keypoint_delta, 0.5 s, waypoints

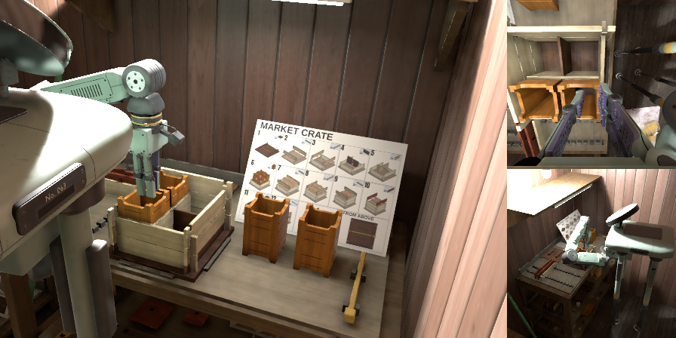R -208 454 888, 1 100 0, -35 1 -94, 24. Base. Camera 663, 2 41 91, 100 -6 0

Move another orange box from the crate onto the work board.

R462519499498501500498500500 B500500500
